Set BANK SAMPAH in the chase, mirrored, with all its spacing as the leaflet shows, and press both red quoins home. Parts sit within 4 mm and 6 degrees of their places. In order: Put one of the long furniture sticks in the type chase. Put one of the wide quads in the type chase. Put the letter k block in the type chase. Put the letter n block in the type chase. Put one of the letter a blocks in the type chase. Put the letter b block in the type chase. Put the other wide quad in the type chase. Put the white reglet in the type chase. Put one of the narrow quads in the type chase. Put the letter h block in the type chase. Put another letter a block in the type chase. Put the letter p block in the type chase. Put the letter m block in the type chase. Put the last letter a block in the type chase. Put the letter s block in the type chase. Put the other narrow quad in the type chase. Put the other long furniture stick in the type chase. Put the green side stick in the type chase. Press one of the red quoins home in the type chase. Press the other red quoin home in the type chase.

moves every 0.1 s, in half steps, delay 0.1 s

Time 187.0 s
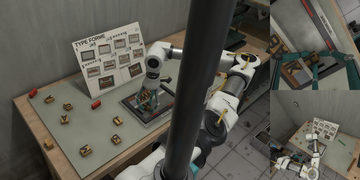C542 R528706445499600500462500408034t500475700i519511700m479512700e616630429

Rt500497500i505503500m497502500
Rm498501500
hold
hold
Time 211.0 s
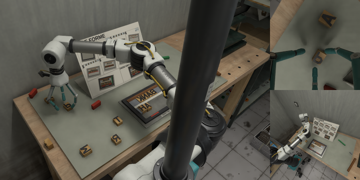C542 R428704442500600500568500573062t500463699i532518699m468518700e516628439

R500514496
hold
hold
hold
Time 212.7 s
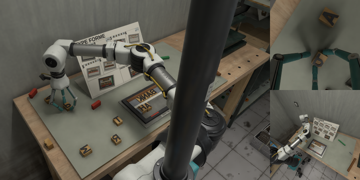C542 R428708442500600500568500573040t500481699i527515700m476514700e516630439

Rt500505500
Rt500505500
Rt500505500
Rt500505500
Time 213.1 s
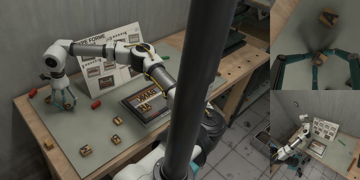C542 R428708442500600500568500573035t500488699i527515700m476514700e516630439

Rt500505500
Rt500505500
Rt500505500
Rt500501499i497498499m504498499
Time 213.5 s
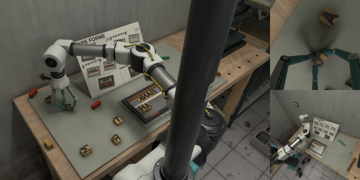C542 R428708442500600500568500573031t500494700i527516700m476514700e516630439

Rt500504498i491495498m509494498
Rt500504498i490494498m510494497
hold
Rt500504498i491496498m509497497
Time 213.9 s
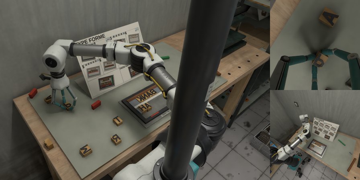C542 R428708442500600500568500573027t500496699i526514699m477512699e516630439

Ri491497498
hold
hold
hold
hold
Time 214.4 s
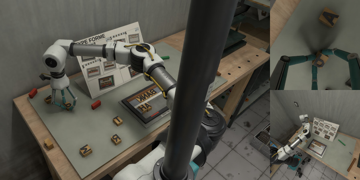C542 R428708442500600500568500573026t500497698i526513699m477512699e516630439

Rt500503499m510498498
hold
hold
Ri490497498
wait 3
R500494498
R500490498498500500500
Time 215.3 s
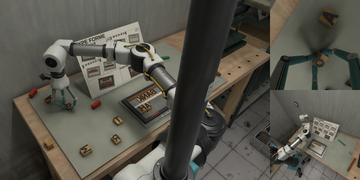C542 R428708442500600500568500573026t500497698i526513699m477512699e516630439

R500488498
R500486498
R500486498t500502500
R500482498
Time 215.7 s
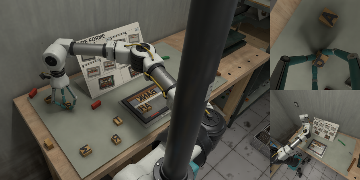C542 R428706442500600499568501573026t500497698i526513699m477512699e516630439

R500470498i489497497
R500454496500502500500
R511444495500512498500
R523442492500524498500i490498498
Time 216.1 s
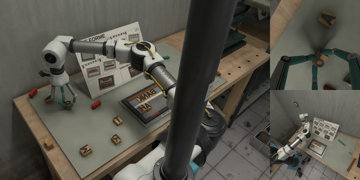C542 R428702442500600499568501573026t500496699i526513699m477512699e516628439

R533456491498536498500
R539472492498542498500t500502499m510498498
R541486492498544498500
R541494492498546498500
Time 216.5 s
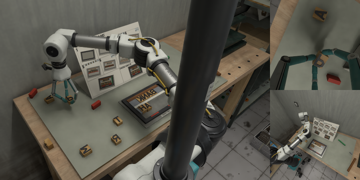C542 R432695441500600498580501561026t500497698i526514699m477512699e520624440

R543496490496546498500
R543498492496546498500
R543498492496546498500
R543498492496546498500
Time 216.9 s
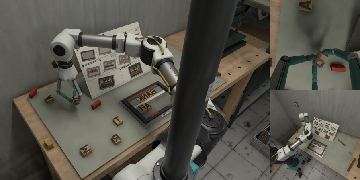C542 R439694440500600497593501538026t500497698i526514699m477512699e527624443

R543496490496546498500
R543496490496546498500m511498497
R543496492496546500500
R543496492496544500500
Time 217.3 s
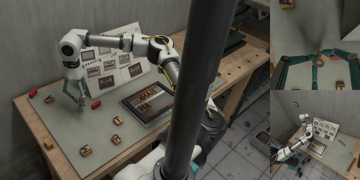C542 R446694439500600494599501512026t500497698i526514699m477512699e534624445

R543496492496544500500m510498498e551498511
R543498490496544500500
R545498492498546500500
R543496492498546500500
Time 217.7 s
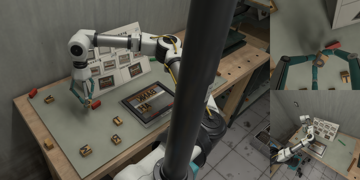C542 R453694437498600492599501486026t500497698i526514699m477513699e543624447

R545496492496546500500t500501500
R545496492496546500500
R545496494496546500500
R547496494498546502500i489498497
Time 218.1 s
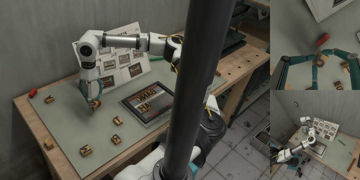C542 R460694437496600492592501460027t500496699i526514699m477512699e551624448

R549496495498546502500
R551498497498546502500
R550496499498544502500
R552496501498544502500
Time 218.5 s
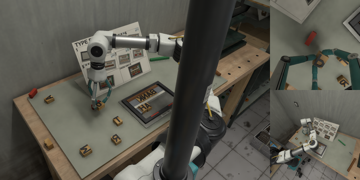C542 R468694436492599492578501437027t500496699i526514699m477512699e562624448

R554496503498546502500m510499498
R556498503498546502500e571500489
R558498505498546502500
R562498508498544502500
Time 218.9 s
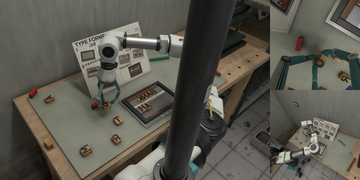C542 R476694437489599493559501419027t500496699i525514699m477513699e573625447

R563500510498546502500
R565500514498546502500
R565498512498546502500m511498498
R567498512500544502500
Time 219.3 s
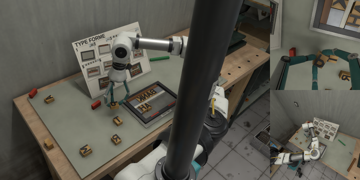C542 R486694440486599495535501406027t500496699i525514699m477513699e585625444

R567498512500544502500
R565498514500546502500
R565498514500546502500
R565500514500546502500
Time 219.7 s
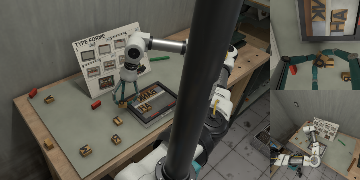C542 R497694443484599499510501401027t500496699i525514699m477513700e598627440

R567500512500546502500
R567500512502546502500
R567498512502546502500
R565498512502546502500
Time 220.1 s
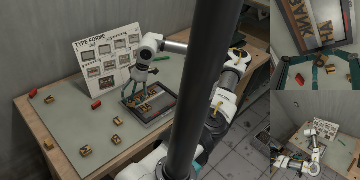C542 R508694446482598503483500401027t500496699i525514699m477513700e609628434

R565498514502546502500
R561498512500542502500
R545496508500530502500
hold
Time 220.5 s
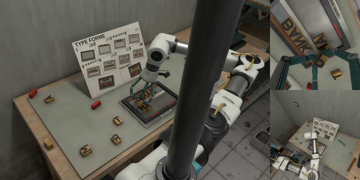C542 R519694449482598509458501409027t500496699i525514699m477513700e619630426

Rm511499497
hold
hold
R520498502502516500500
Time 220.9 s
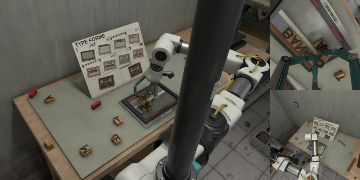C542 R522694450482598510452500412027t500497699i526514699m477513699e622630424

R541498508502530502500
R559500512502542502500e549518452
R563498512502544502500
R557500511502540502500
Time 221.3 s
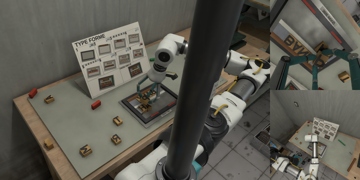C542 R527694452483598513441500419027t500497699i526514699m477513699e626631420

R549500511502534500500
R536508505502526500500
R524514502m511498498
R510514501502508500500
